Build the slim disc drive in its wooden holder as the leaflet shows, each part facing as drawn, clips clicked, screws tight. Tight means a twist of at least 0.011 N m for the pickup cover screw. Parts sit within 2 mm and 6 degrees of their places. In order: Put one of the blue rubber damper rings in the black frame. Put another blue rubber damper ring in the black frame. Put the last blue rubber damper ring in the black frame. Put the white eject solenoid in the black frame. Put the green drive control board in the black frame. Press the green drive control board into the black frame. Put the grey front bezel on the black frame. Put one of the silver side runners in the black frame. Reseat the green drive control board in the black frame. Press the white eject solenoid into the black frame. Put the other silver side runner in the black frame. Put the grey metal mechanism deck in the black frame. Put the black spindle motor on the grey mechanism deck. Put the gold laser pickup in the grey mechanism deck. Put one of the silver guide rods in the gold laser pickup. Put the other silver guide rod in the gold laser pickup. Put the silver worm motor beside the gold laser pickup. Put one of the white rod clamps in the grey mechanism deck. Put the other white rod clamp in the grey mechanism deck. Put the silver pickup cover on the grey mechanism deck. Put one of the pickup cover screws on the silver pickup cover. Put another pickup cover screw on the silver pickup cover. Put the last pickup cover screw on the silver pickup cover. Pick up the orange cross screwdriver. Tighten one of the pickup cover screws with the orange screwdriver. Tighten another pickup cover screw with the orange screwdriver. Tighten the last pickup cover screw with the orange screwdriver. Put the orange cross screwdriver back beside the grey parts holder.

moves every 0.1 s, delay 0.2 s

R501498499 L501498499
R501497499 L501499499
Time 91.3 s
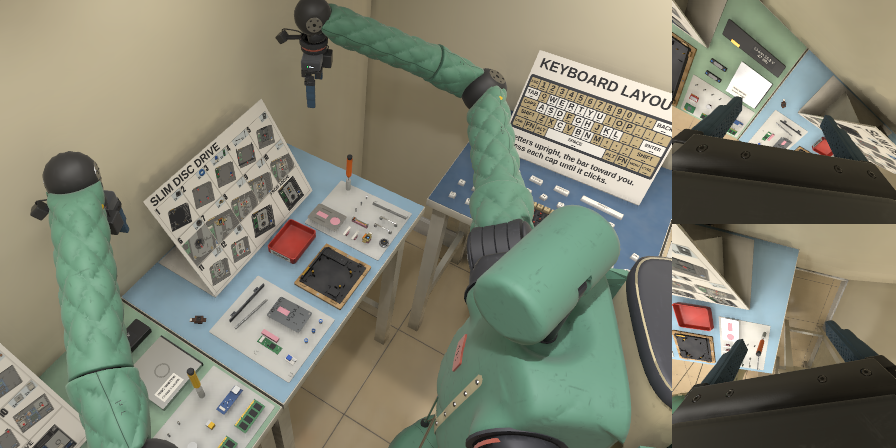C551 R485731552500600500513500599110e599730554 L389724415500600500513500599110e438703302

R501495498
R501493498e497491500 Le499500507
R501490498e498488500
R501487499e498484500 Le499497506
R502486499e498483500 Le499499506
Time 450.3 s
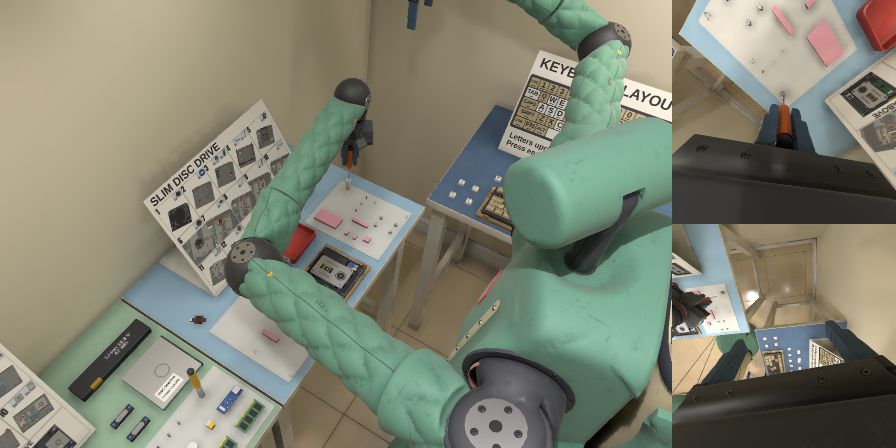C551 R551691577500600500543500590110e660690543 L508764517499600500400499493017e460722401

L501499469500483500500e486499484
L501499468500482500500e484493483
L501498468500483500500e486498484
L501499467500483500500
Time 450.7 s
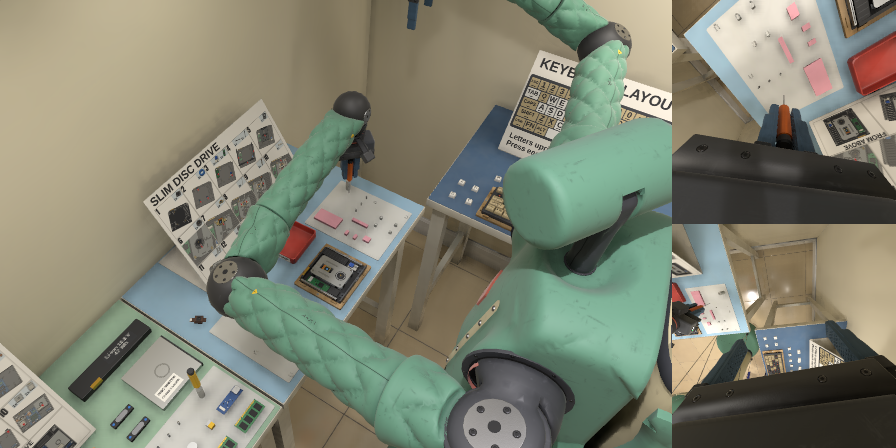C551 R551691577500600500543500590110e660690543 L508764507499600500404500472017e454723394

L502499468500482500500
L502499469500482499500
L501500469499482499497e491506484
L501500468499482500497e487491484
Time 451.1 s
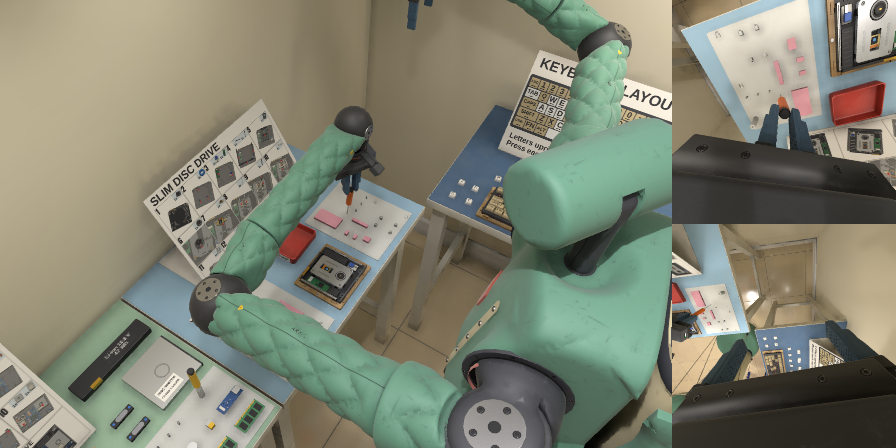C551 R551691577500600500543500590110e660690543 L509764492500600501416500446014e446726383

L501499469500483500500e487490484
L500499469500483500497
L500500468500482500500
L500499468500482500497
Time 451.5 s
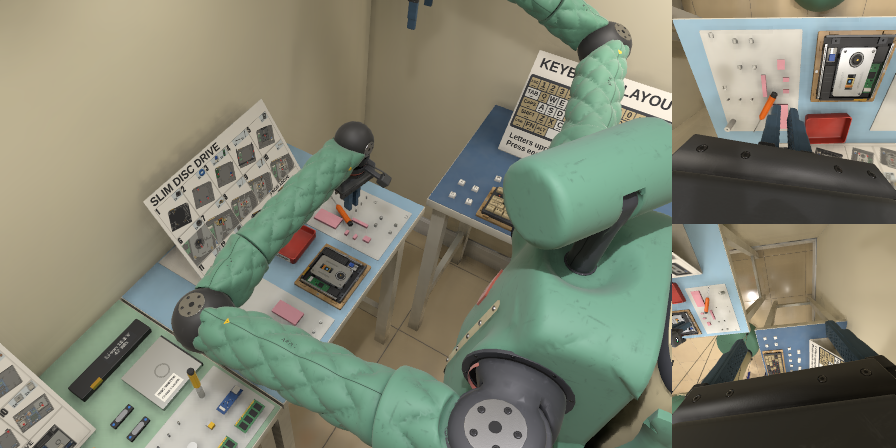C551 R551691577500600500543500590110e660690543 L509765479500600501433500426006e440724374

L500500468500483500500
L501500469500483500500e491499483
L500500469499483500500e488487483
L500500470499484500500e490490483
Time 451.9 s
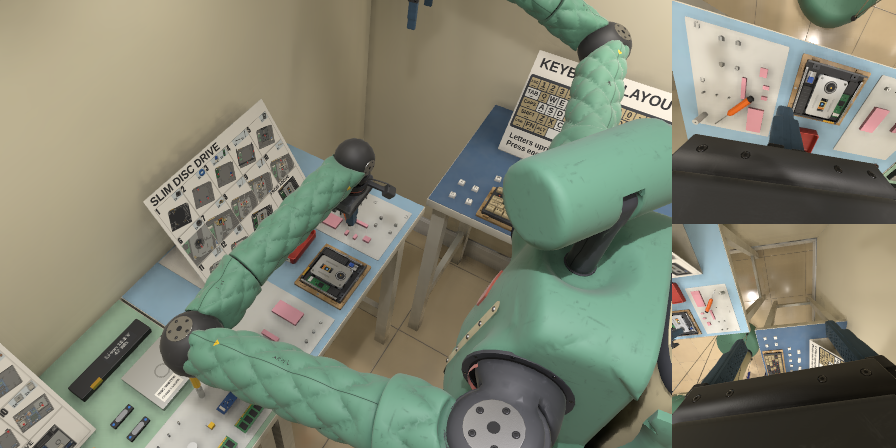C551 R551691577500600500543500590110e660690543 L509765466499600501454501411000e436726364

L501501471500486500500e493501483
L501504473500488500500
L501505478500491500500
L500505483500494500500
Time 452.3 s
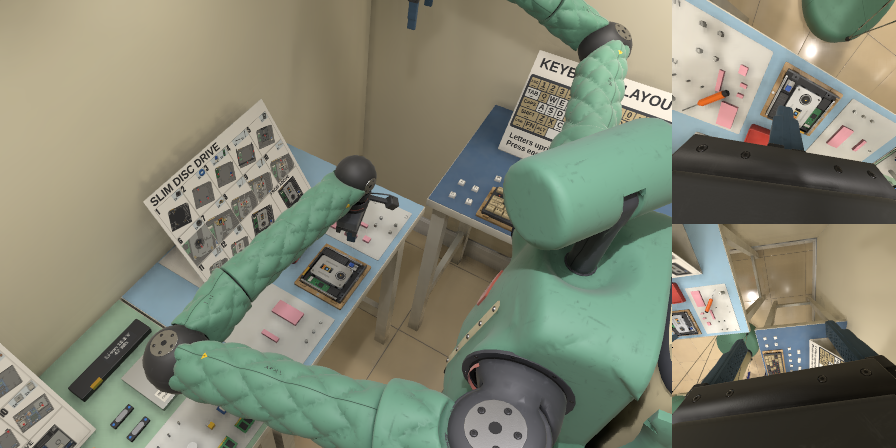C551 R551691577500600500543500590110e660690543 L509766455499600501473501404000e432725356

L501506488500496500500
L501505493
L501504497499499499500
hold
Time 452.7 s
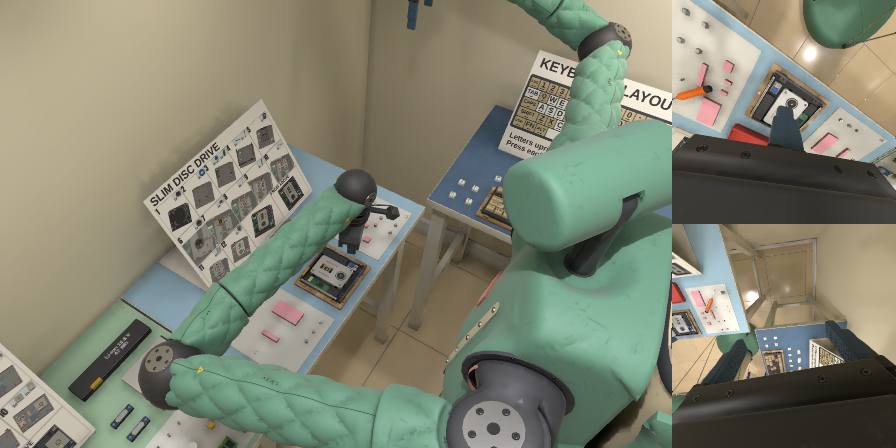C551 R551691577500600500543500590110e660690543 L509769450499600501480501402000e431727352

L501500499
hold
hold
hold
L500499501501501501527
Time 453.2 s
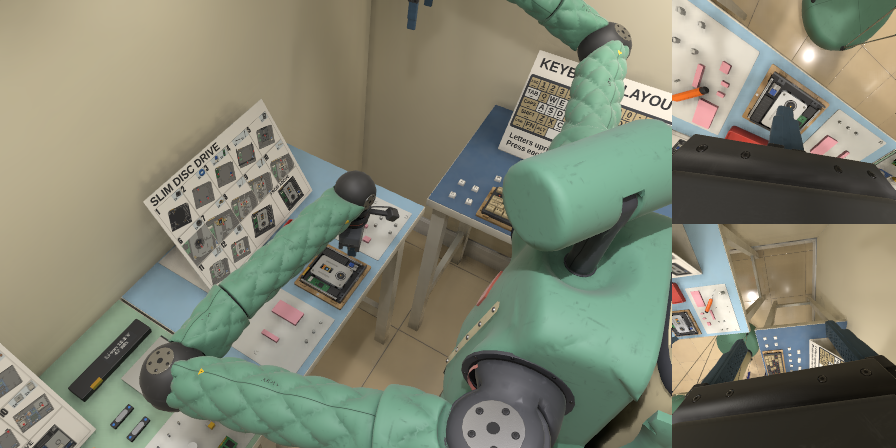C551 R551691577500600500543500590110e660690543 L509770450500600500480500402000e432728352

L499501505502503502500
L499502510503507504500
L499503515505510506500
L499504519506512507500
L499505522507514508500
